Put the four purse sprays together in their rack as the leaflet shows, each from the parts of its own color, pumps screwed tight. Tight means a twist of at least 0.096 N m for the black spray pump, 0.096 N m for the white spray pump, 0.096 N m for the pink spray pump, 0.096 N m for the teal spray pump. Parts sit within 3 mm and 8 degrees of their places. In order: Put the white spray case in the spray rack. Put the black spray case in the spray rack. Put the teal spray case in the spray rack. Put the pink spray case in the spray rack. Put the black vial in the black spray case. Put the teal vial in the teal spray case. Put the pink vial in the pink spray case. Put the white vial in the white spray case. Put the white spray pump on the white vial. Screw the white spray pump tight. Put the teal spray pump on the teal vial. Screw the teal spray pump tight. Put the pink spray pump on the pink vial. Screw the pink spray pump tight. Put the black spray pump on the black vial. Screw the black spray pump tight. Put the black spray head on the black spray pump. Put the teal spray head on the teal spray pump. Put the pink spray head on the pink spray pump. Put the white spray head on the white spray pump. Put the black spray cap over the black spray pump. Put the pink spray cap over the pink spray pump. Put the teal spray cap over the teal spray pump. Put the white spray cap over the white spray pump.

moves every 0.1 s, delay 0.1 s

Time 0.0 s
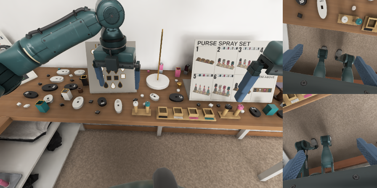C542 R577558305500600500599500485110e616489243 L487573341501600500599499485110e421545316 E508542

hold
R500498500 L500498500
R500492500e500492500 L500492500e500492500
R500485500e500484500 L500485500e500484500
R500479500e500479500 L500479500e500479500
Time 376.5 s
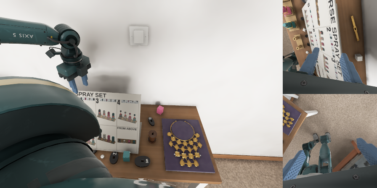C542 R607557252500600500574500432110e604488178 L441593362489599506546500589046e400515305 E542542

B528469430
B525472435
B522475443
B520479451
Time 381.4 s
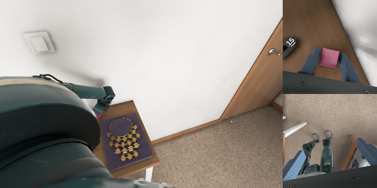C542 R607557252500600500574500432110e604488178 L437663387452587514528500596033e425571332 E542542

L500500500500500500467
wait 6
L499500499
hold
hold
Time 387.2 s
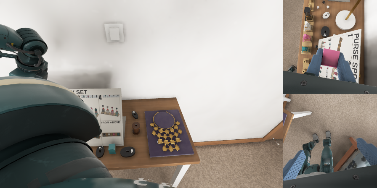C542 R607557252500600500574500432110e604488178 L400587345450587504508500600030e401500286 E542542

L481536476500497500500
L481537476500497500500e495509500
L481537476500496500500e494511501
L480537476500496500500e494511504
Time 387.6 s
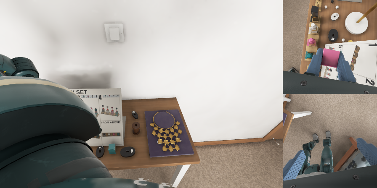C542 R607557252500600500574500432110e604488178 L392604335450587502503500600030e399503285 E542542

L480537476500497500500e494512506
L481537476500497500500e494514506
L481536476500497500500
L482532478500497500500
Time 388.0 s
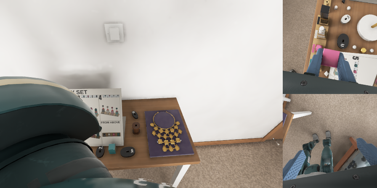C542 R607557252500600500574500432110e604488178 L383620325450587499498500600030e397508287 E542542

L485527482500498500500
L492516489
hold
L500500500
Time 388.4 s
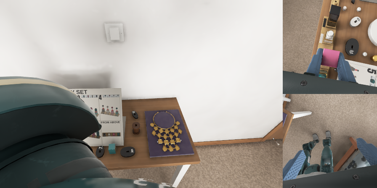C542 R607557252500600500574500432110e604488178 L378630318450587498496500600030e395514290 E542542

hold
L500501500
L500509500
L499516499500501500500
L499516499
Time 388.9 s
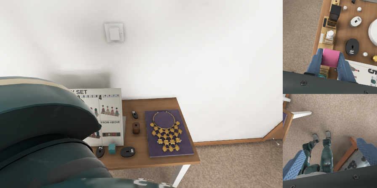C542 R607557252500600500574500432110e604488178 L377632318450587498495500600030e395515291 E542542

L499512499500501500500
L500513500
L500515500e498513507
L500517500e498515507
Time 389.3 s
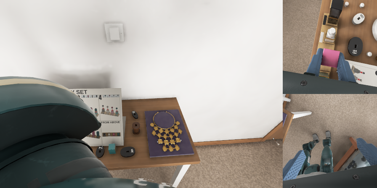C542 R607557252500600500574500432110e604488178 L377639318450587499497500600030e394522295 E542542

L500516500
L500512500
L501508500
L500505500
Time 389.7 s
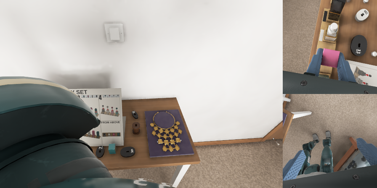C542 R607557252500600500574500432110e604488178 L377645318450587499497500600030e394526298 E542542

L500506499
L500511500
L500515500e504509515
L500515500
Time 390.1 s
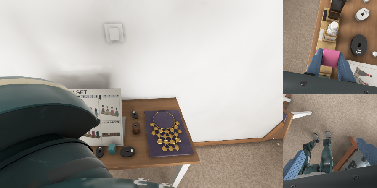C542 R607558252500600500574500432110e603488179 L377646319449586499497499600030e393527300 E542542

hold
hold
hold
L499506500
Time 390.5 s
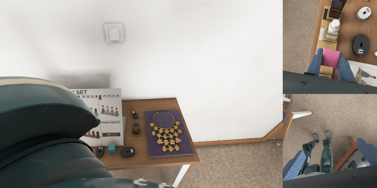C542 R607558252500600500574500432110e604489179 L377648318449586499497499600030e394529302 E542542

L499507500e503502508
hold
hold
hold
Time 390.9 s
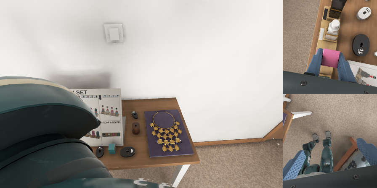C542 R607558252500600500574500432110e603489179 L377648318449586499497499600030e395528303 E542542

L500500500
L500495500
L500494501
L500495500
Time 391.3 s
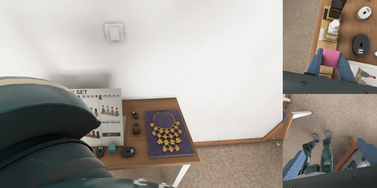C542 R607557252500600500574500432110e604488178 L377647318450587499497500600030e396526302 E542542

hold
hold
L500489500
L500477500
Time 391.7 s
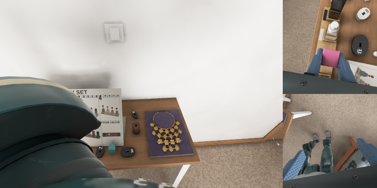C542 R607557252500600500574500432110e604488178 L377646318450587499497500600030e395526302 E542542

L500471500
L500474500
L500485500
L500495500
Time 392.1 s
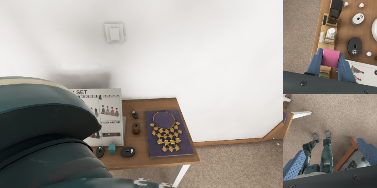C542 R607557252500600500574500432110e604488178 L377635318450587499497500600030e395516295 E542542

hold
hold
L500502500
L499504500
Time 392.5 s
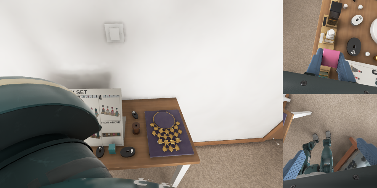C542 R607557252500600500574500432110e604488178 L377635318450587499497500600030e396516295 E542542

L499506500
L500509500
L501513500
L500516500e498514507
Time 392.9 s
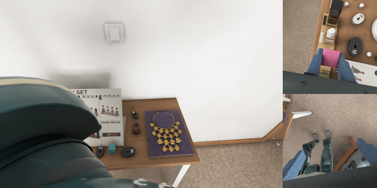C542 R607557252500600500574500432110e604488178 L377638318450587499497500600030e395518296 E542542

L500517500
L500516500
L500511500
L500507500
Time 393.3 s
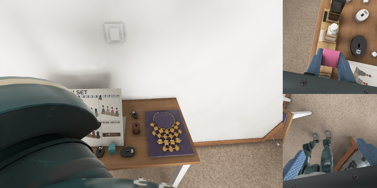C542 R607557252500600500574500432110e604488178 L377645318450587499497500600030e395525300 E542542

L500506499
L500506499
L500508500500501500500
L500509500
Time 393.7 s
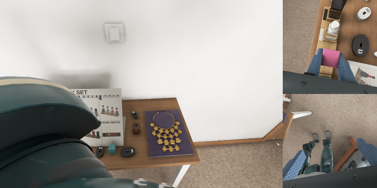C542 R607557252500600500574500432110e604488178 L377648318450587499497500600030e395527302 E542542

L500507500
hold
hold
L499508500e505504511
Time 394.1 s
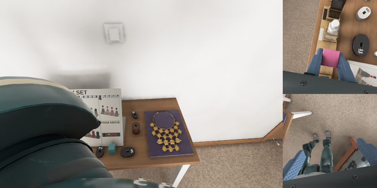C542 R607558252500600500574500432110e604489179 L377648318449586499497499600030e395528304 E542542

L499509500
hold
hold
hold
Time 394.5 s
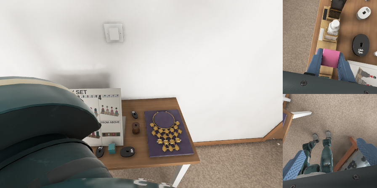C542 R607557252500600500574500432110e603488179 L376648318449586499497499600030e396527306 E542542

hold
L499502500
L499495500
L499494500
L500495500
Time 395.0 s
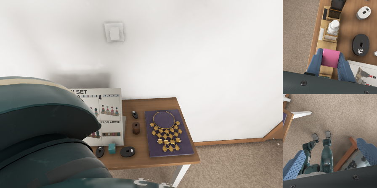C542 R607557252500600500574500432110e604488178 L377647318451587499498500600030e397525304 E542542

hold
L500500500
hold
hold
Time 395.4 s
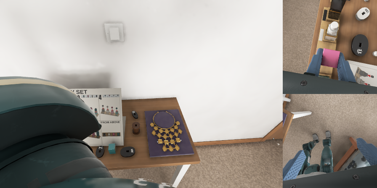C542 R607557252500600500574500432110e604488178 L377646318450587499498500600030e396525304 E542542

hold
L500489500
L500477500
L500472500
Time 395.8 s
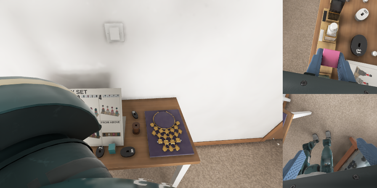C542 R607557252500600500574500432110e604488178 L377643318450587499498500600030e396524302 E542542

L500475500
L500486500
L500495500
hold
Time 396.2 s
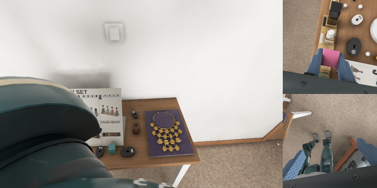C542 R607557252500600500574500432110e604488178 L377634318450587499498500600030e397515297 E542542

hold
L500502500
L500503500
L500506500
L500509500
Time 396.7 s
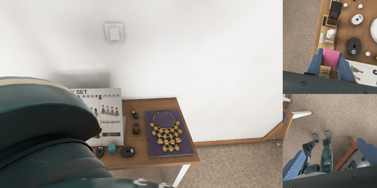C542 R607557252500600500574500432110e604488178 L377635318450587499498500600030e397516297 E542542

L500512500
L500515500
L500517500
L500517500
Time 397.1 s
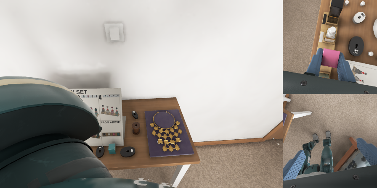C542 R607557252500600500574500432110e604488178 L377640318450587499498500600030e396520301 E542542

L500512500
L501507500e499507502
L500505499e499506501
L500506500e500506503
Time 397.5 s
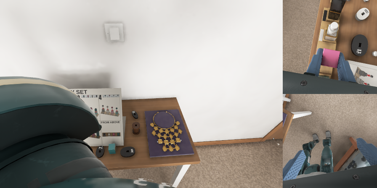C542 R607557252500600500574500432110e604488178 L377646318450587499498500600030e396525304 E542542

L500508500
L500509500
L500507500
hold
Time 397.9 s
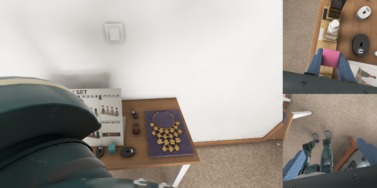C542 R607557252500600500574500432110e604488178 L377648318449586499498499600030e396527306 E542542

hold
L499509500
L499511500
L499512500e504507511
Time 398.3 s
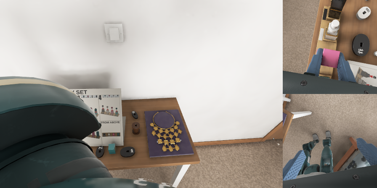C542 R607558252499600500574500432110e603489179 L376648318449586500498499600030e396528306 E542542

hold
hold
hold
hold
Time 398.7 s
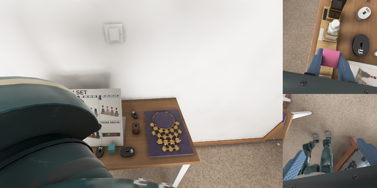C542 R607558252500600500574500432110e603489179 L376649318449586499497499600030e397528307 E542542

hold
hold
L500512500
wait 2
L499503500
L500496500
